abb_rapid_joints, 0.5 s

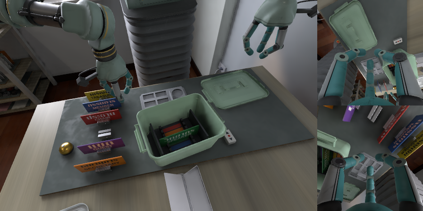R joints 94 49 -101 113 -121 98 34, 456 -236 172, 1 0 -100, -100 -2 -1, 30, tips 0 -24 147, 20 11 147, -20 12 147. L joints 86 42 -72 103 -139 134 18, 495 222 261, 0 0 -100, 99 12 0, 23, tips 0 20 146, 17 -10 146, -17 -10 146. Torso joints 360. Base. Camera 863 -173 554, -64 10 -76, 24 97 -7
T_ROB_R: MoveAbsJ [94.4,48.6,-100.7,113.5,-121.0,98.3,33.7], vmax, fine, tool0;
T_ROB_R: g_MoveTo 29.9;
T_ROB_R: Set_thumb [0.0,-23.5,146.9];
T_ROB_R: Set_index [19.5,11.2,147.0];
T_ROB_R: Set_middle [-19.7,11.5,147.0];
T_ROB_L: MoveAbsJ [86.2,42.0,-72.0,102.8,-139.1,133.6,17.8], vmax, fine, tool0;
T_ROB_L: g_MoveTo 23.5;
T_ROB_L: Set_thumb [0.0,19.6,146.4];
T_ROB_L: Set_index [17.3,-9.5,146.3];
T_ROB_L: Set_middle [-17.2,-9.8,146.4];
Set_torso [360.1];
Set_base [0.0,0.0,0.0];

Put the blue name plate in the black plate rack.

T_ROB_R: MoveAbsJ [93.0,68.3,-103.6,126.6,-125.2,96.8,32.2], vmax, fine, tool0;
T_ROB_R: g_MoveTo 30.0;
T_ROB_R: Set_thumb [0.0,-23.8,147.0];
T_ROB_R: Set_index [19.7,11.2,146.9];
T_ROB_R: Set_middle [-19.8,11.5,147.0];
T_ROB_L: MoveAbsJ [86.2,41.9,-72.1,102.7,-139.1,133.6,17.7], vmax, fine, tool0;
T_ROB_L: Set_thumb [0.0,19.5,145.6];
T_ROB_L: Set_index [17.2,-9.6,146.3];
T_ROB_L: Set_middle [-17.2,-10.0,146.4];
Set_base [-0.1,0.0,0.0];
